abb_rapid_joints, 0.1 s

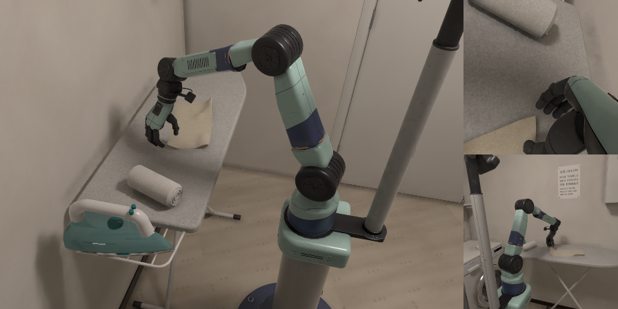R joints 15 27 -6 89 26 61 -87, 521 -118 924, -16 -23 -96, 55 79 -28, 47, tips 15 16 125, 21 78 125, 4 78 125, -12 78 121, -28 80 109. Camera 115 879 1762, 14 -75 -65, -98 -21 3
MoveAbsJ [15.0,26.9,-5.8,89.0,26.1,61.4,-87.2], vmax, fine, tool0;
g_MoveTo 47.2;
Set_thumb [14.9,15.6,124.7];
Set_index [21.2,77.8,125.1];
Set_middle [4.4,77.9,125.1];
Set_ring [-12.2,78.2,121.3];
Set_little [-27.5,80.4,108.8];

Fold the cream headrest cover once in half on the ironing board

MoveAbsJ [14.6,21.2,-7.4,91.0,28.5,60.0,-78.4], vmax, fine, tool0;
g_MoveTo 47.1;
Set_thumb [14.8,15.9,124.7];
Set_index [20.7,78.1,124.7];
Set_middle [4.2,78.7,124.9];
Set_ring [-12.3,77.8,121.3];
Set_little [-27.6,79.7,109.2];
